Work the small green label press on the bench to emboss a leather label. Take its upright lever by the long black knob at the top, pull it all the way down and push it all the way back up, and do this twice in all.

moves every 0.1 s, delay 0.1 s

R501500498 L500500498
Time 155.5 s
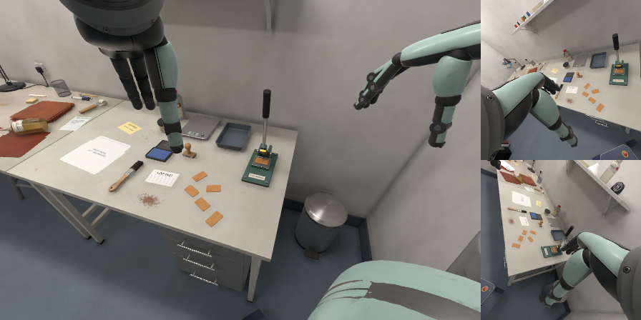C542 R560542319499600500455499589096t515488623i521606624m504606625r487607622e639531259 L477537310500600501545501411096t515512623i521394624m504394625r487393622e412489257

hold
R501498500500499501500
R500495503500498502500
R499492507500498503500
R497489510499497504500
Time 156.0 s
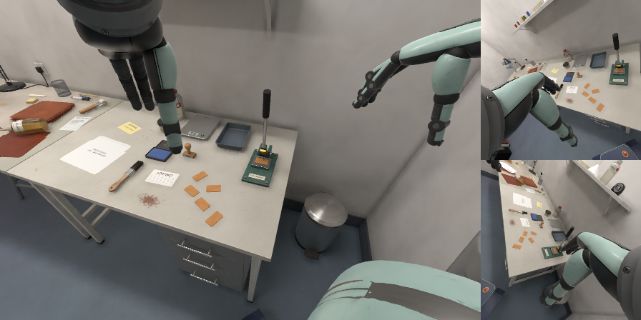C542 R559541319498600500454499589096t515488623i521606624m504606625r487607622e639531260 L477537310500600501545500411096t515512623i521394624m504394625r487393622e412489257

R496487513499496506500 L501499499
R495485516499495507500e493499535
R494483518498495508500e493499536
R494482521498495510500
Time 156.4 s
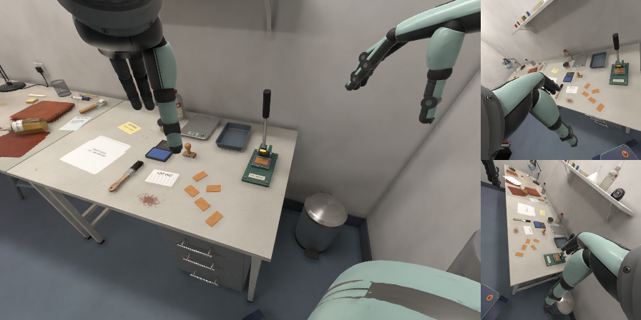C542 R556535326489599498449497586096t515488623i521606624m504606625r487607622e638531267 L477537310500600501545500411096t515512623i521394624m504394625r487393622e412489257

R494481525498494511500
R494482528498494512500
R494484531497494513500e485511545
R494485533497494515500e483512545
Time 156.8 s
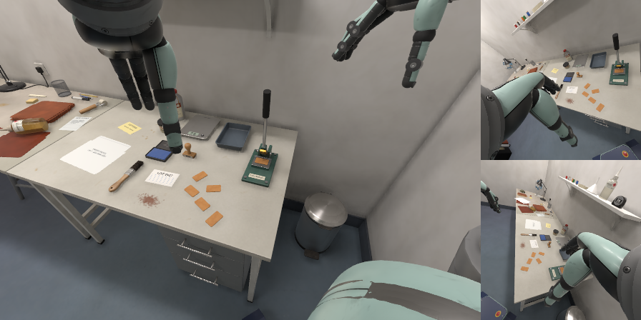C542 R552527337473596492443491581096t515488623i521606624m504606625r487607622e635532279 L477537310500600501545500411096t515512623i521394624m504394625r487393622e412489257

R496487536496494516500
R497490538496495517500
R499496541495496517500e478521543
R500501543495497518500e474527544 Le498507504
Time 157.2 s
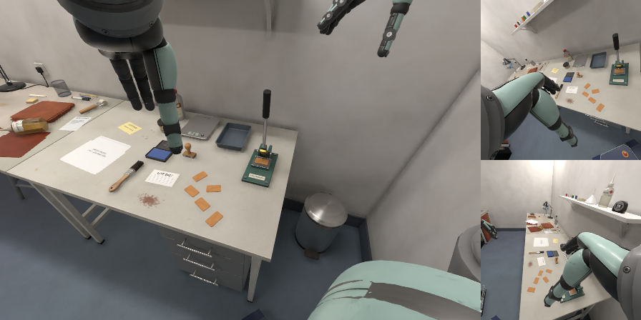C542 R549521354452586483439482577096t515488623i521606624m504606625r487607622e631536292 L477537310500600501545500411096t515512623i521394624m504394625r487393622e412489257

R501506545495499519500e471531543
R503514546494500518500e470535539
R504520544493501518500e468534538
R504527544492502518500e467535533
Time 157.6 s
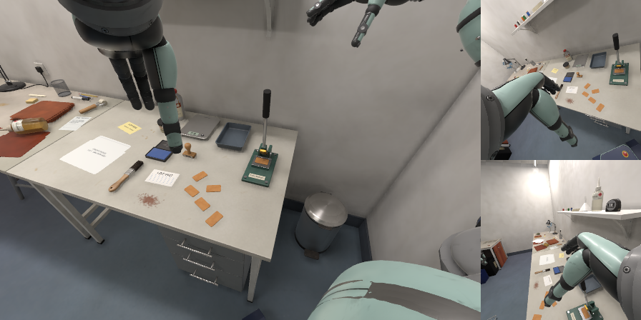C542 R548523374431568474443472578096t515488623i521606624m504606625r487607622e623546305 L477537310500600501545500411096t515512623i521394624m504394625r487393622e412489257

R504533542492503517500e466534530
R504538538492504515500e467532525
R505542534492505514500
R505546530492506513500
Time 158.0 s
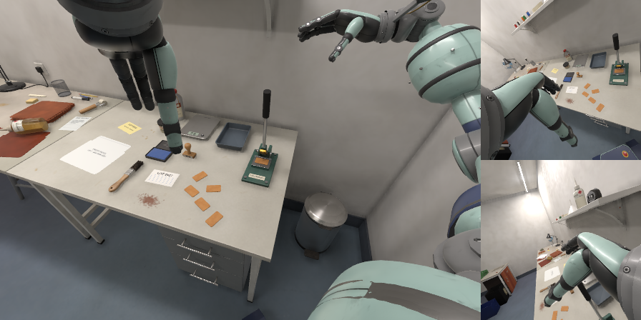C542 R549537394416544470454470584096t515488623i521606624m504606625r487607622e613559314 L477537310500600501545500411096t515512623i521394624m504394625r487393622e412489257

R504548526491506512500
R503547521491506510500
R502546516492506508500
R502544512493506507500
